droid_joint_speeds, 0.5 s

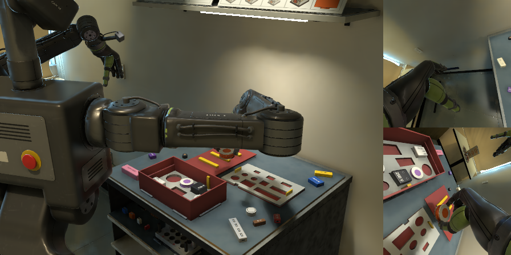R joints 89 85 -97 106 115 -50 -76, 439 -359 106, 33 -8 -94, 20 98 -1, 29, tips 15 15 124, 15 74 125, 7 44 65, -10 41 58, -21 41 52. L joints 94 26 -69 91 60 -95 58, 567 87 281, 0 0 -100, -100 0 0, 96, tips 15 12 123, 21 -106 124, 4 -106 125, -13 -107 122, -28 -104 102. Torso joints 380. Base. Camera -637 -565 640, 89 26 -38, 28 -96 -2

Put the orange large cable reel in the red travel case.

[0.21, -0.20, -0.12, 0.57, -0.06, -0.04, 0.12, 0.85, 0.000, 0.000, 0.000, 0.000, 0.000, 0.000, 0.000, 0.002, -0.003, -0.002, 0.003, -0.003, 0.000, 0.000, 0.000, -0.01, 0.00, 0.01, 0.00, -0.01, 0.00, 0.00, 0.00, 0.000, 0.000, 0.000, 0.000, 0.000, 0.000, 0.000, 0.000, 0.000, 0.000, 0.000, 0.000, 0.000, 0.000, 0.000, 0.002, 0.000, 0.000, 0.000]
